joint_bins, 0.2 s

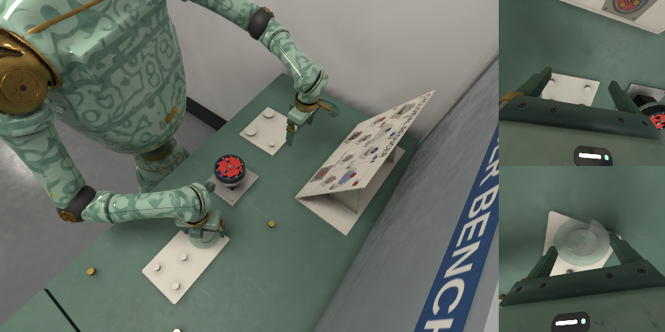R joints 6 17 -19 107 151 130 47, 348 -222 30, 0 0 -100, 95 32 0, 97. L joints 54 29 -61 83 92 -112 -115, 493 186 112, 0 0 -100, -27 -96 0, 108. Torso joints 438. Base. Camera 582 -405 806, -22 49 -84, 91 41 -1

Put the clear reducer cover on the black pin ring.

129 129 126 131 126 133 125 204 128 128 128 128 128 128 128 250 128 128 128 128
